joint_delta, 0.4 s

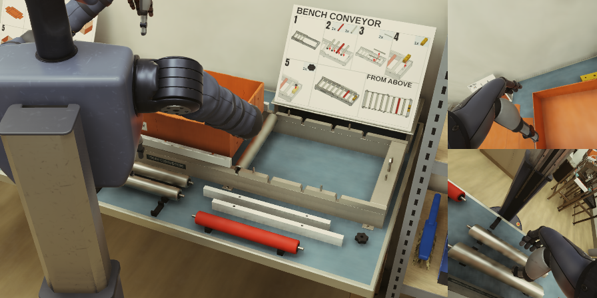R joints 39 28 -70 117 71 -97 -77, 296 -63 90, 21 -9 -97, -89 38 -23, 47, tips 15 16 124, 21 78 126, 4 78 125, -13 78 121, -28 80 110. L joints 73 -6 -51 81 25 -108 55, 587 -85 374, 0 0 -100, -100 0 0, 96, tips 15 12 123, 21 -106 124, 4 -106 125, -13 -107 122, -28 -104 102. Torso joints 804. Base. Camera -959 -361 1132, 78 3 -62, 3 -100 -2

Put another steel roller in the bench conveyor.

R484494479482469521483499t500500500i500500500r500500500l500500500 B500500500
